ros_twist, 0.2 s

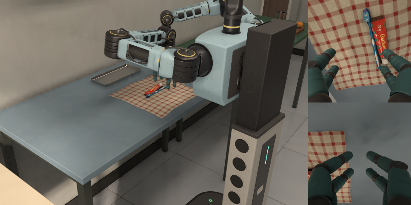R 528 -176 86, 0 0 -100, 6 -100 0, 24, tips 19 -20 131, 19 20 131, -19 20 131, -19 -19 131. L 375 0 70, 1 0 -100, 98 -19 1, 84, tips 19 49 131, 19 -51 132, -19 -50 131, -19 50 131. Base. Camera -588 1058 715, 62 -63 -47, -72 -70 0

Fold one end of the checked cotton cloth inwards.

right_twist: {linear: {x: 0.006, y: 0.054, z: -0.031}, angular: {x: 0.00, y: 0.00, z: 0.00}}
right_gripper: {position: 0.024}
right_thumb: {thumb_x: 0.000, thumb_y: 0.000, thumb_z: 0.000}
right_index: {index_x: 0.000, index_y: 0.000, index_z: 0.000}
right_middle: {middle_x: 0.000, middle_y: 0.000, middle_z: 0.000}
right_ring: {ring_x: 0.000, ring_y: 0.000, ring_z: 0.000}
left_twist: {linear: {x: -0.128, y: -0.056, z: -0.004}, angular: {x: -0.02, y: 0.00, z: -1.12}}
left_gripper: {position: 0.064}
left_thumb: {thumb_x: 0.000, thumb_y: -0.037, thumb_z: 0.001}
left_index: {index_x: 0.000, index_y: 0.030, index_z: 0.001}
left_middle: {middle_x: 0.000, middle_y: 0.030, middle_z: 0.001}
left_ring: {ring_x: 0.000, ring_y: -0.031, ring_z: 0.001}
cmd_vel: {linear: {x: 0.000, y: 0.000}, angular: {z: 0.00}}
